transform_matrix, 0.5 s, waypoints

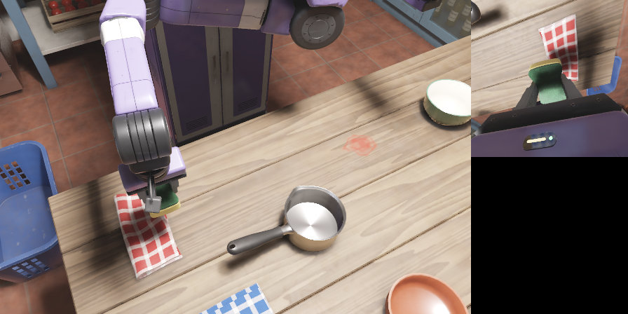R 462 -453 146, -26 3 -97, -8 -100 -1, 51. Camera 914 -504 823, -54 28 -80, 46 89 0
matrix: 0.963 -0.081 -0.257 0.462 -0.076 -0.997 0.026 -0.453 -0.259 -0.005 -0.966 0.146; gripper: 0.051

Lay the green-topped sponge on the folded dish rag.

matrix: 0.963 -0.065 -0.260 0.449 -0.063 -0.998 0.017 -0.509 -0.261 0.000 -0.965 0.058; gripper: 0.050
